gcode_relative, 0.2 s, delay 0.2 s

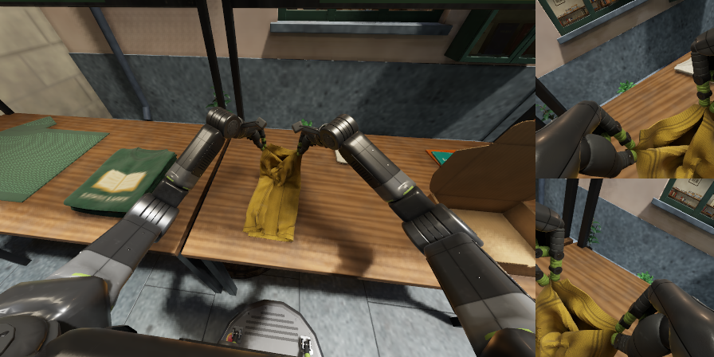R 631 -47 979, 14 27 -95, 98 11 17, 0, tips 15 32 125, 17 48 124, 6 45 63, -10 43 56, -22 41 51. L 640 95 979, 12 -29 -95, -97 17 -18, 0, tips 16 -38 125, 20 -53 126, 7 -45 62, -10 -43 56, -22 -42 51. Base. Camera 88 9 1401, 67 8 -74, 11 -99 0

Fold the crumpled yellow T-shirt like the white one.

T1 G91 G1 X-3.3 Y0.1 Z1.0 A0.1 B-0.4 C0.0 S0.6
T2 G91 G1 X-4.2 Y0.0 Z0.9 A0.0 B-0.2 C0.0 S0.0
